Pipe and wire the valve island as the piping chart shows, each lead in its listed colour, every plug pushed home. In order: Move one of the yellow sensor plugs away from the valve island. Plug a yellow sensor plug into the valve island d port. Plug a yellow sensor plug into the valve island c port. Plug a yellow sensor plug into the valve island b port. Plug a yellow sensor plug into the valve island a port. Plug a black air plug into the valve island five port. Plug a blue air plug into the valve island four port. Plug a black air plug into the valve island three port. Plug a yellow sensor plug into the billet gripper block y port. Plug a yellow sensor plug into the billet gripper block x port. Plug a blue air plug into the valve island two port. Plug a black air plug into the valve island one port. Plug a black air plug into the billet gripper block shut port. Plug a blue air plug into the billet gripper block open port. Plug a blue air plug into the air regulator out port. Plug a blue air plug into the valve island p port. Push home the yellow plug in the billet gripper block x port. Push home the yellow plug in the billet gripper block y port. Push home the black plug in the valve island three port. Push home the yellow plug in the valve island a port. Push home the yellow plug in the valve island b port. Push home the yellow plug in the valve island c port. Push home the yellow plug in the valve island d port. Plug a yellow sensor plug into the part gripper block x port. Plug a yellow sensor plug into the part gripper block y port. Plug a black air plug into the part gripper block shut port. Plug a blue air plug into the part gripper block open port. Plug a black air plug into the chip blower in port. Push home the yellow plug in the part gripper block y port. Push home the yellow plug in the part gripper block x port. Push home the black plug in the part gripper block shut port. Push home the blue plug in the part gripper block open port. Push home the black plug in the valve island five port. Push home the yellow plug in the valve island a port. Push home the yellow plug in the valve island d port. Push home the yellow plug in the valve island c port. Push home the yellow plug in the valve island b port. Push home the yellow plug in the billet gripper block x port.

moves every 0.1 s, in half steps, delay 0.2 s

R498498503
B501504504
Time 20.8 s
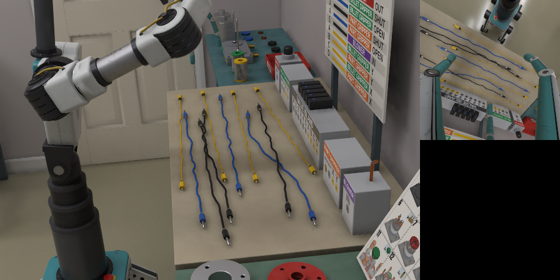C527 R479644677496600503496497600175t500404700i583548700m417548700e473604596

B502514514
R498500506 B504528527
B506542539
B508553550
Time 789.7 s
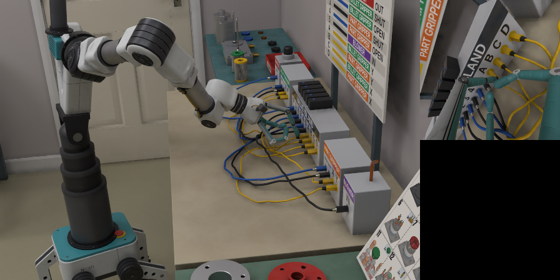C527 R560708660584554503447584496016t500513694i513507646m486508646e457610600

R488498499t500472509
R481492499t500473509
R476482501
R475472512t500485505
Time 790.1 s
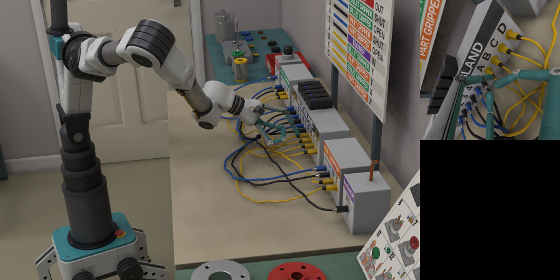C527 R557709660584554503447584496008t500501699i513507646m486508646e456610599

R469474528t500513496
R474474550t500518494
R478480565t500516495
R483482573
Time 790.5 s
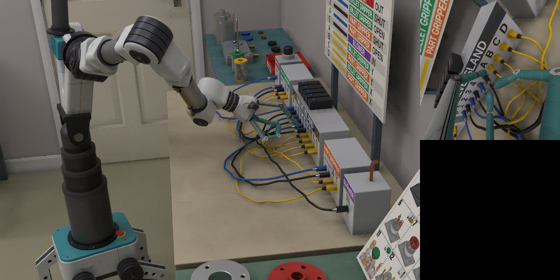C527 R554705662585552503448585496015t500489703i513507646m486508646e455608599

R484486571
R487488556
R490492537
R492494519
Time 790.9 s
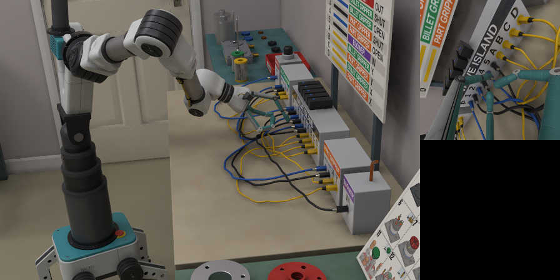C527 R551702674585552503448585496008t500500700i513507646m486508646e461606605

hold
hold
hold
hold
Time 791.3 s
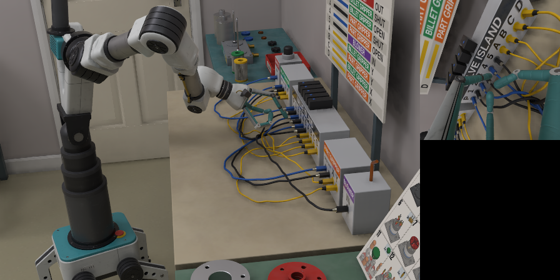C527 R550702677585552503448585496008t500500700i513507646m486508646e464605608

R499496487
R501494469
R504492440e452502453
R506490415e434500444
R507492392e419494441
R507496377e414492442
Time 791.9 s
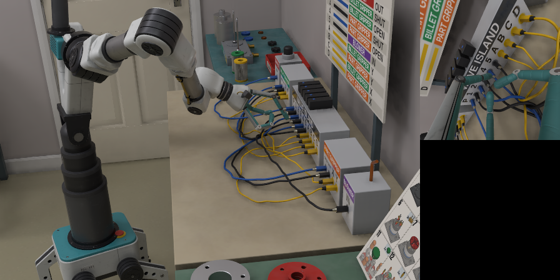C527 R550701673585552503448585496008t500500700i513507646m486508646e460605604

R508500373e420492454
R509502376
R509506390
R505508410
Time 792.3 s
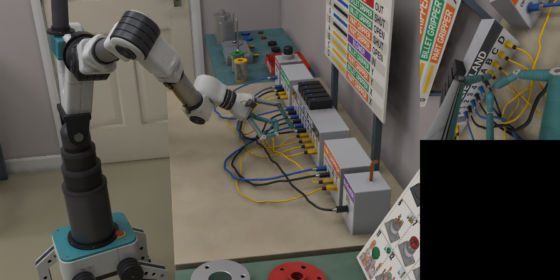C527 R552701653585552503448585496008t500500700i513507646m486508646e446603595

R502506436
R499502458
R499498480
hold
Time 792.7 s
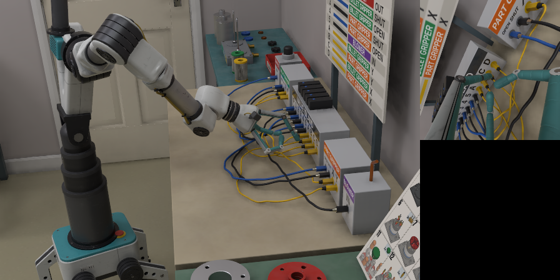C527 R554702635585552503448585496008t500500700i513507646m486508646e437604590

hold
hold
hold
hold
R497496505502498501500
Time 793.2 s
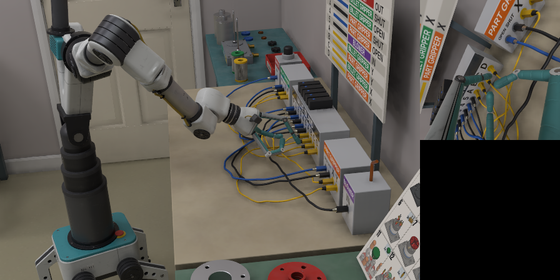C527 R554703633585552503448585496008t500500700i513507646m486508646e436604590

R496492509503498499500
R494488516506496499500
R490486522508492498500
R487484530511490498500
R484480535511488498500e478518483
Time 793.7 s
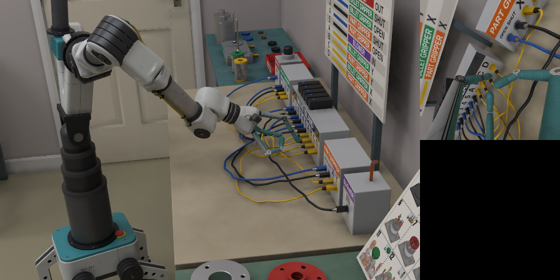C527 R554702634585552505448585497008t500500700i513507646m486508646e435604589

R482480541513486499500e476518482
R478480543514484500500e472520481
R472482546514482500500e468530476
R469484547513480502500e465534474
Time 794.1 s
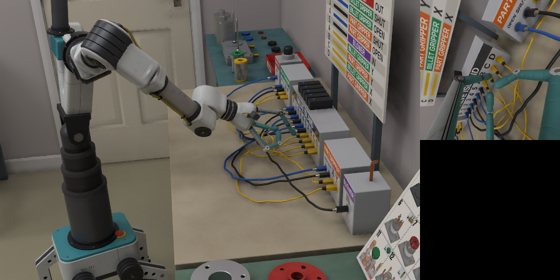C527 R551699641585551515449586499008t500500700i513507646m486508646e431605587

R465486549512480503500e463540473
R463492545511480505500e463546473
R459498543510482507500e463550473
R461504537507482507500e465554474
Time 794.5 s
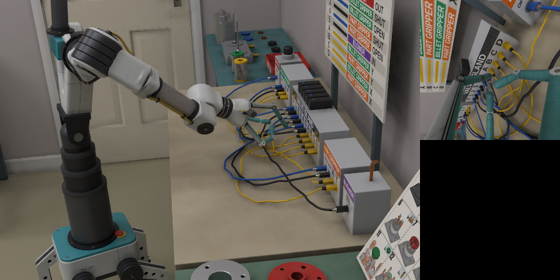C527 R546697650582550529448585500008t500500700i513507646m486508646e426609584

R462510532504484508500
R467516524500486507500
R471522519497490508500
R477524513494494508500e483562482
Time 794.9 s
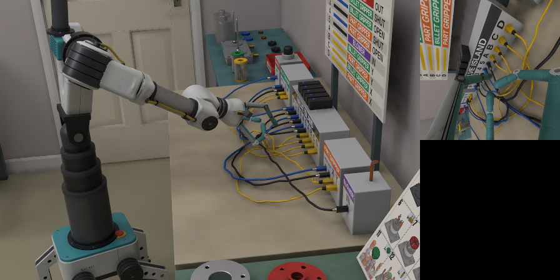C527 R539698656576552539445583498008t500500700i513507646m486508646e420615580

R485526504492498509500e488558485
R496524495488502507500e490564486
R503524488487506506500e495560489
R512522479486510503500e500554493
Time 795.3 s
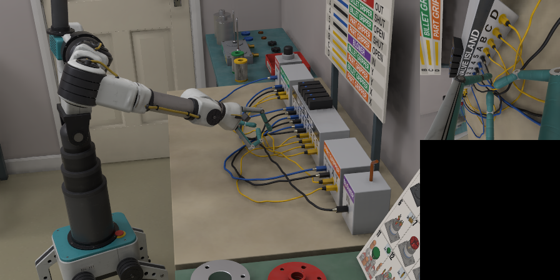C527 R535703656572556540441580494008t500500700i513507646m486508646e415625577

R519516472486512500500e503546495
R526510465485516497500e505544496
R531504461486518496500e504544498
R537496460487520494500e506542499
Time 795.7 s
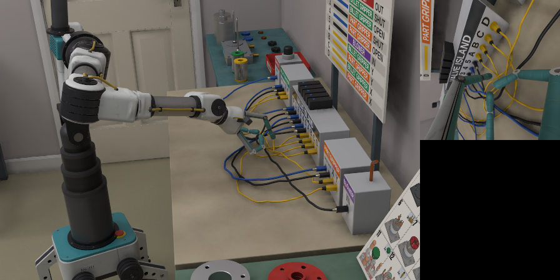C527 R538708652574560531440579491008t500500700i513507646m486508646e414635575

R538490458488520492500e507536500
R537484460489520491500e513526502
R534482460492520490500e509524501
R532480463492518490500e509524501
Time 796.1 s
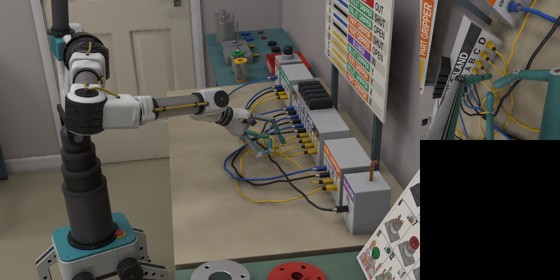C527 R545708643579559518441581492008t500500700i513507646m486508646e415642575

R528480468494516491500
R524478475496514492500
R518482481497512493500
R512486486497510493500
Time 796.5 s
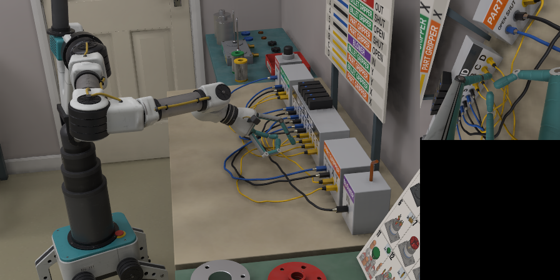C527 R551704636583555508445584494008t500500700i513507646m486508646e417647575

R506490492
hold
hold
hold
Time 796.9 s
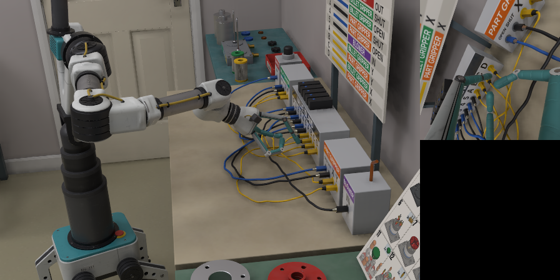C527 R554702633585552503448585496008t500500700i513507646m486508646e418648575

R506504502
R512514501
R520524499
R521528497
R517524499
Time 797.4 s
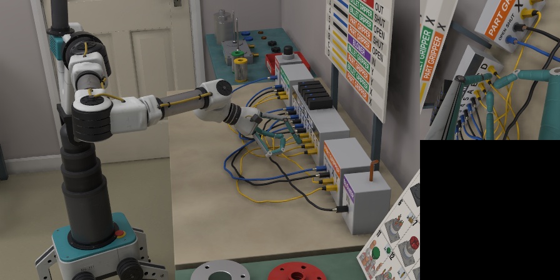C527 R555703633585552503448585496008t500500700i513507646m486508646e419647576

R513518502
R511508502
R511502502
R512496503
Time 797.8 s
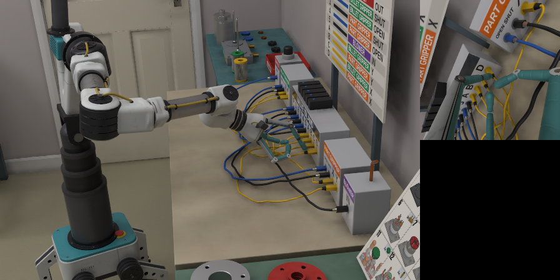C527 R559708632585552503448585496008t500500700i513507646m486508646e423647576

R513494502
R513492502
R513492502
R512490503
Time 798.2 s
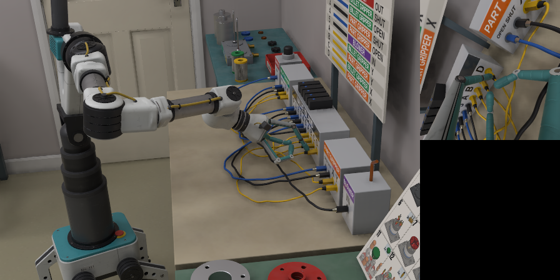C527 R561708633585552503448585496008t500501699i513507646m486508646e426647577

R513490502
R511492502
R506494502
hold
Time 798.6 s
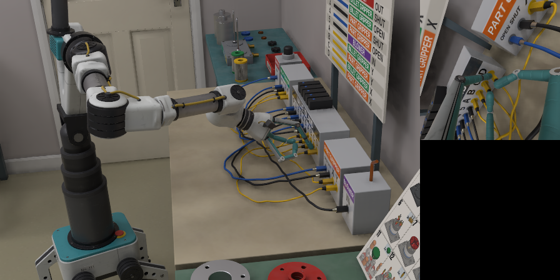C527 R564707633585552503448585496008t500500700i513507646m486508646e428647578

hold
R499496502
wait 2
R489496502
R482496502
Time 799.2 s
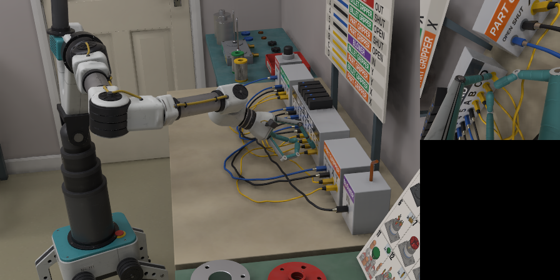C527 R565707633585552503448585496008t500500700i513507646m486508646e429647578

R470498502
R466500501e474508492
R467504502e476510493
R474506502
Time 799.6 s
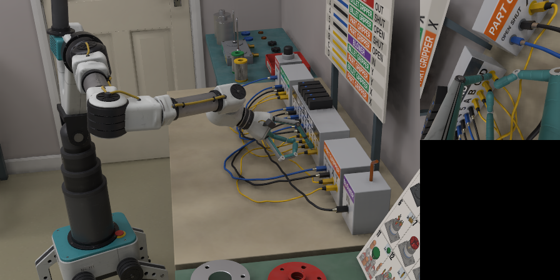C527 R563707633585552503448585496008t500500700i513507646m486508646e427647577

R487510501
R498510503
R507504504
R511500505
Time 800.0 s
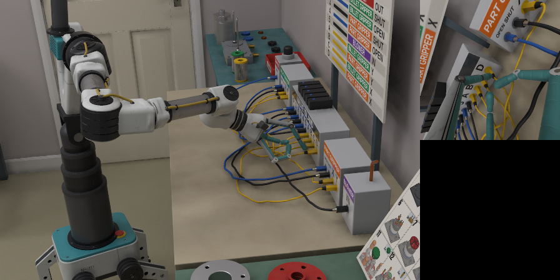C527 R558708633585552503448585496008t500500700i513507646m486508646e423648576

R512496503
R515496503
R518494502
R521494502t500495502
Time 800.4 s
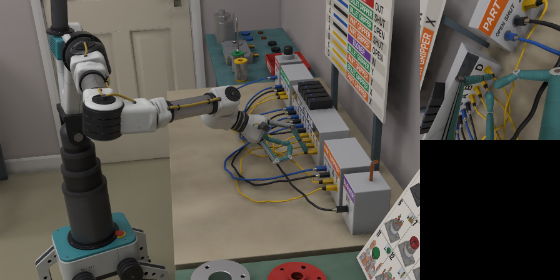C527 R560709633585552503448585496010t500503698i513507646m486508646e425648577

R522494503t500492504
R523494501t500490504
R523494501t500488505
R522496503498500499500t500483508
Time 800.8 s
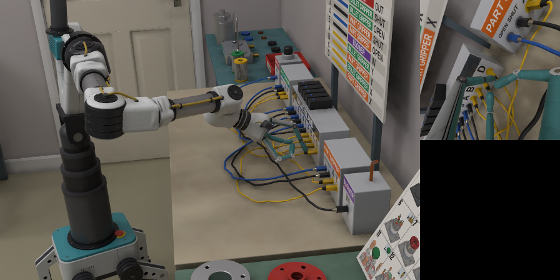C527 R561708633585553503448585496014t500510695i513507646m486508646e427648577

R518498502t500480510
Rt500477511
R516500501t500476511
Rt500475511
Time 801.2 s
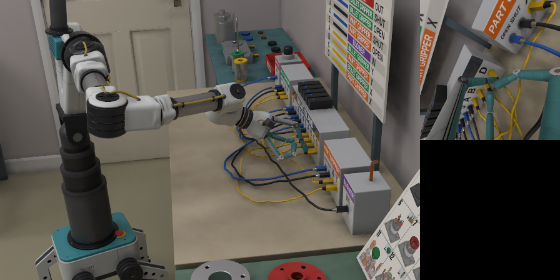C527 R563707633585553502447585495017t500514693i513507646m486508646e428647578

Rt500473511
Rt500473511
Rt500472511
Rt500471511
